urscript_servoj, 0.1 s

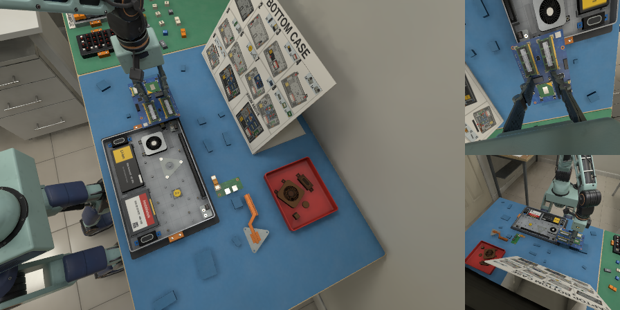R joints -2 25 24 102 -12 56 -56, 480 177 61, 1 1 -100, -100 6 -1, 43. Torso joints 229. Camera 451 -280 632, 24 30 -92, 89 -45 8
servoj([-0.0392, 0.4329, 0.4207, 1.7719, -0.2052, 0.9690, -0.9710])
rq_move(176)
set_torso([0.229])

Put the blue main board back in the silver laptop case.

servoj([0.0799, 0.3589, 0.4148, 1.8682, -0.1697, 0.9462, -1.0982])
rq_move(194)
